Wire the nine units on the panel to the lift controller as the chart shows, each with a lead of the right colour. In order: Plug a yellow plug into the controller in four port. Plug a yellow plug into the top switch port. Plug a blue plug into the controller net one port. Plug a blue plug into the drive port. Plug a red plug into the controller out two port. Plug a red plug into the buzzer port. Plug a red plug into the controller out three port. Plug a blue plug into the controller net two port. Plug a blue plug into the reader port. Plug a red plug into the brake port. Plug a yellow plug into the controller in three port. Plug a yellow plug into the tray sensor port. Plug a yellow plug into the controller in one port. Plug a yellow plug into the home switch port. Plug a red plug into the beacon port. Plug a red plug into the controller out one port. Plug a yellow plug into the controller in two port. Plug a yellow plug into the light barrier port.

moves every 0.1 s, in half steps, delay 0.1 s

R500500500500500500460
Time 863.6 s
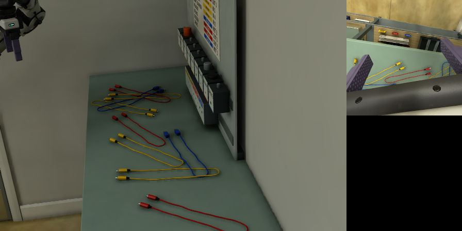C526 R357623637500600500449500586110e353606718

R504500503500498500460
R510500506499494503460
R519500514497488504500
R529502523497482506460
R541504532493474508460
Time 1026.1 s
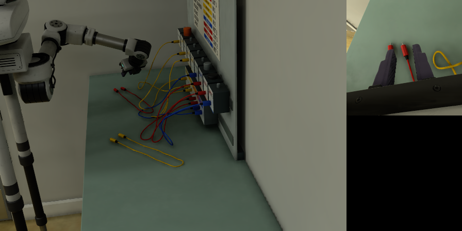C526 R431698772456565562581500558028e371633734

R496546500e519508501
R496526497500500500500
R499510498
hold
hold
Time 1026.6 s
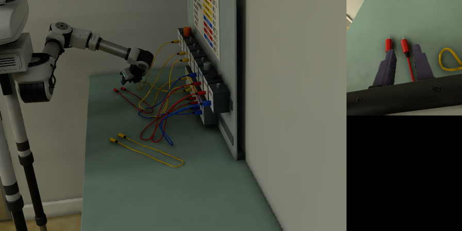C526 R431705772454564561580500560028e374634735

R492510514500496500500
R484520525500492500500
R480530530500490500500
R483532523500492500500
R486534515500494500500
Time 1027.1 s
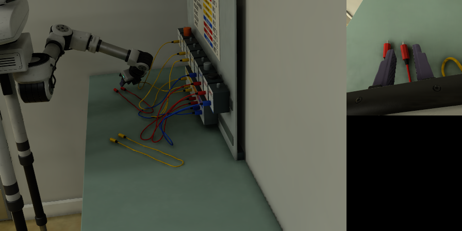C526 R427711777450564558576500565028e373638736

R491532509
R496524505
R498516501
R498508501
hold
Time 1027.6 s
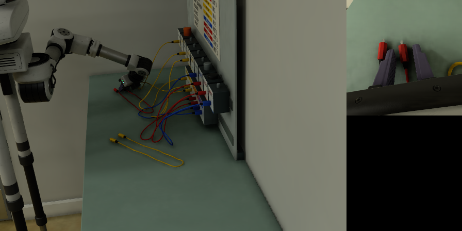C526 R426715778450564558575500566028e373641736

R500502500500500500472
hold
hold
hold
hold
hold
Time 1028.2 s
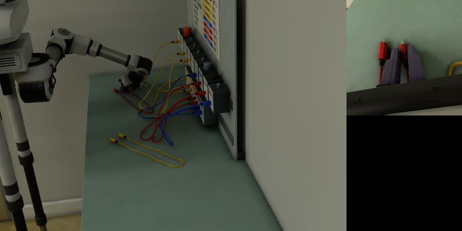C526 R426715778450564558575500566013e373641736

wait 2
R498486501
R498464501
R498434501
R501414502500502500500
R509412504496510497500
R516424505490520494500
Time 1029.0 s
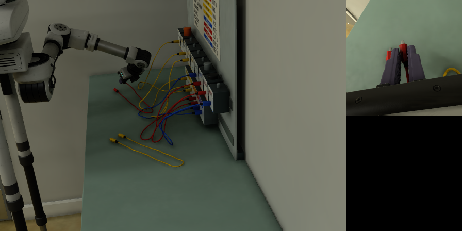C526 R426699779452565559577500563013e370631734

R528440505485534490500
R539448504480548488500
R553450505474562490500e439500498
R563446506471574489500e439518502
R566448507473580492500e450518501
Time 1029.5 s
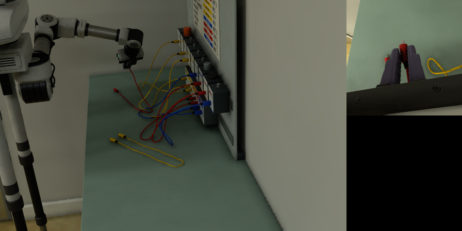C526 R436686780481578559595501530013e357627732

R566450507477582497500
R568456507485584502500
R572460510494584501500
R571464508501584497500
R571466504508584493500
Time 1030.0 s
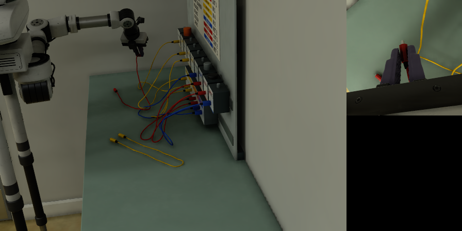C526 R455673782525586545588500452013e354631733

R568470503515584487500
R567474501519582480500
R563482501518576474500
R561490502514570472500
R559498503509558475500
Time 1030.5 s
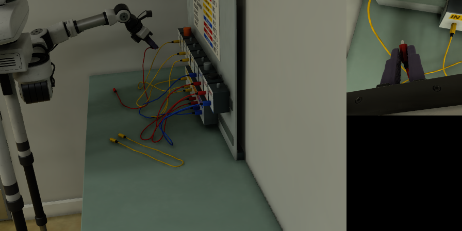C526 R470668782560575528542500409013e352646736

R559504503506544478500
R564510503504528486500
R564512508502516492500
R552512507
R533510506
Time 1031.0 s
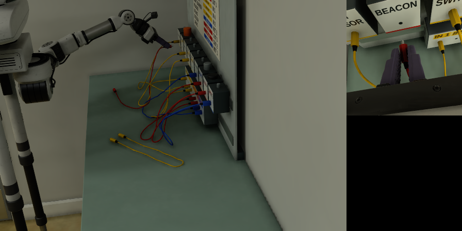C526 R486669784576564510514499401013e365655738

R517506502
hold
hold
hold
hold
R509502500
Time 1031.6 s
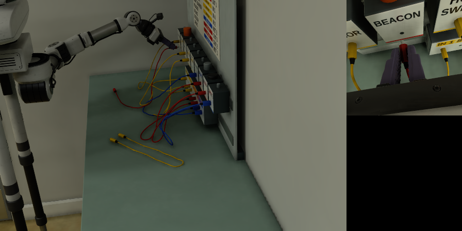C526 R489670784576564510514499401013e367655738

R516502500
R519502501
R515500503
R514500501
R514500501
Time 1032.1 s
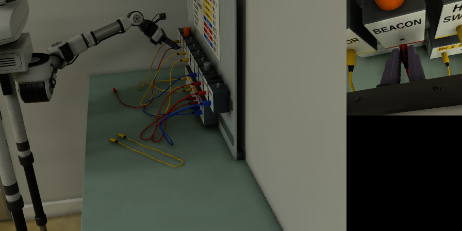C526 R493671785576564510514499401013e371655737

R514500501
R517500502
R520500503
R523500503
hold
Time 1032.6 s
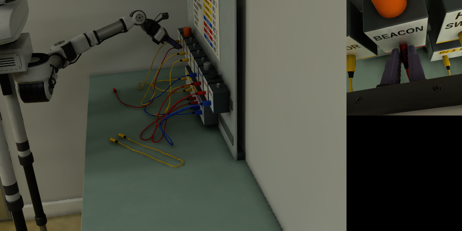C526 R495671785575565510514499401013e374654737

R514500501503500496500
R510500501
R505502502
R504502500
hold
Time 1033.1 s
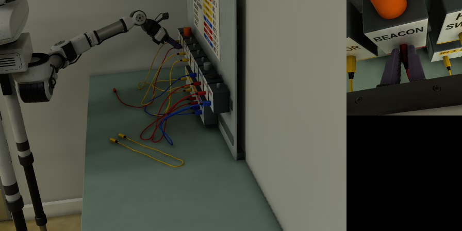C526 R495671785576565510514500401013e374655737

hold
R506502499499500498515
hold
hold
hold
hold
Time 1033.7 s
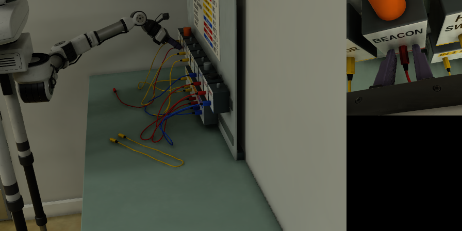C526 R496671785576564510514500401028e374655737

R488494500
R474488499
R450480496
R427472493
R410474491
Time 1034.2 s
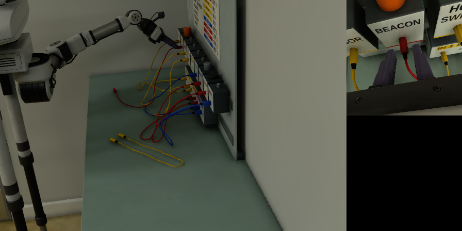C526 R487667784576564511514500401028e365654738

R405482487
R405494482
R406500479
R418502484
R435500491
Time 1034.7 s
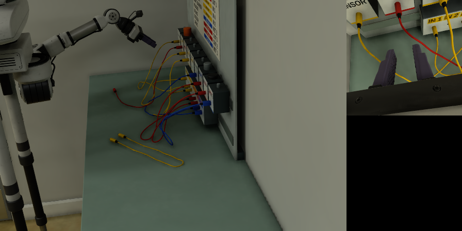C526 R462665780576564511514500401028e342656734

R461500496
R483500498
hold
hold
hold
B496500500
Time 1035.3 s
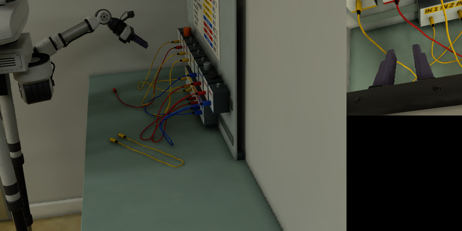C526 R458665779576564510514500401028e338657733

B486500500
B472500500
B458500500
B446501500
B439501500
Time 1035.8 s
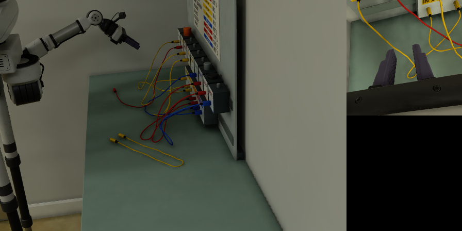C526 R440665777576564510514500401028e323657731

B435501500
B435501500
B438501500
B446501500
B456500500
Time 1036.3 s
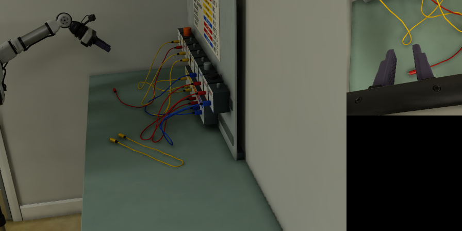C526 R409665773576564510514500401028e291657727

B468500500
R503502501501500502500 B482500500
R503502501
hold
hold
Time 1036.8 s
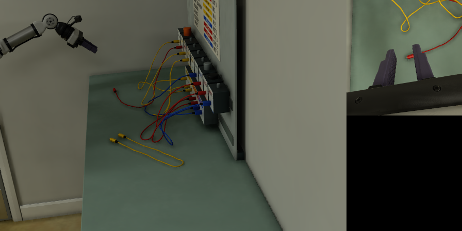C526 R403665772576564511514500401028e283657726

hold
hold
hold
hold
R503500501498492505500
R504500500497482511500
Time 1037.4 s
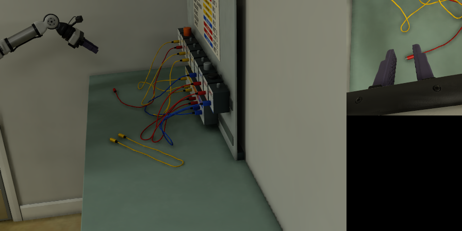C526 R403665772576565511514500401028e283656726

R512504498496466521500
R516508496491450528500
R524516493486434533500
R527522494483422530500
R527530494483416523500
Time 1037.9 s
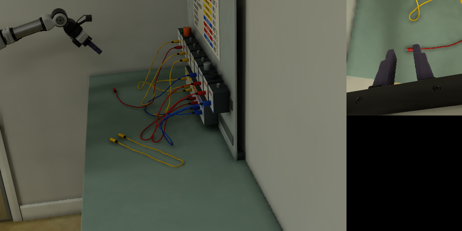C526 R407668771551580531553499415028e295635726

R524538493489414513500
R524550493499414503500
R522558494511414496500
R522566494526414492500e595506497
R522568494536418494500e611518493
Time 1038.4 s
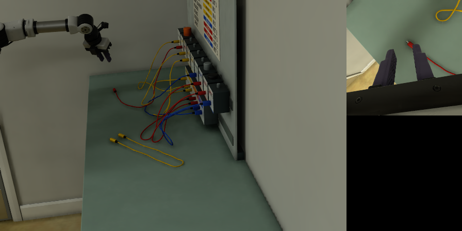C526 R413681770510581557598501482028e318628726

R523572492537430497500
R517576490532444500500
R511578491524462502500
R506576494515476503500
R503558496
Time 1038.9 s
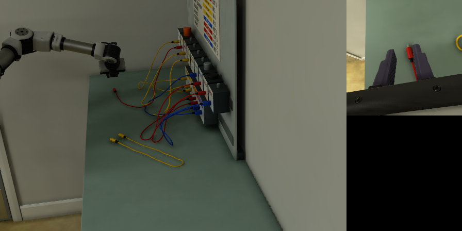C526 R417698768482565574597500524028e341638723

R502538499
R501518502
hold
hold
hold
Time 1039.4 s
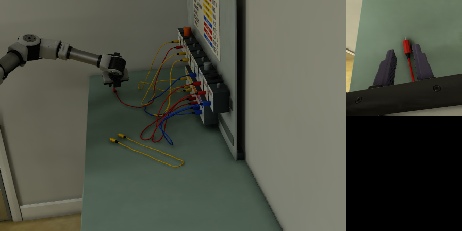C526 R418705768480564574596500527028e343642723

R496508514
R494518526
R494528533500498500500
R495530528
R496530521
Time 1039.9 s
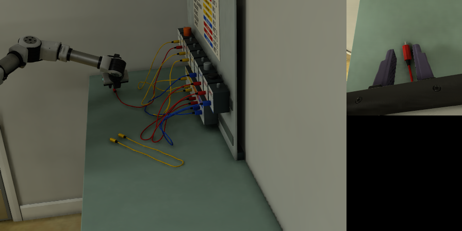C526 R416710774479564574596500528028e343645723

R496528514
R498524508
R500516504500500500472
R503508501
R502504499
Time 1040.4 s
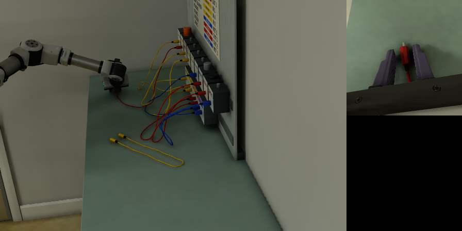C526 R416715776479564574596500528026e343648724

hold
hold
hold
hold
R500496500
R500486500
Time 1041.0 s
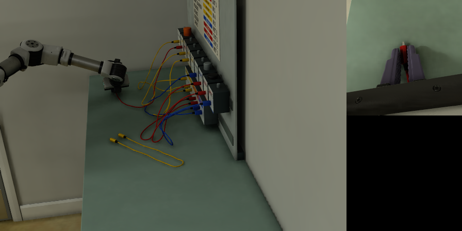C526 R416715776479564574596500528012e344648724

R500462500
R498440501
R498432501
R497440502
R498464501
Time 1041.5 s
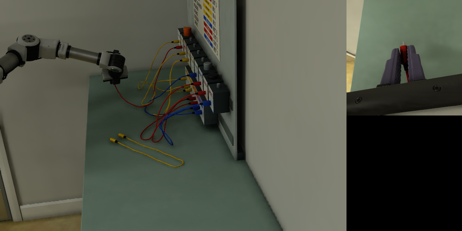C526 R416701776479564574596500528012e341641723

R498486501
hold
hold
R502490499
R505482497500502500500
R509476492500506500500
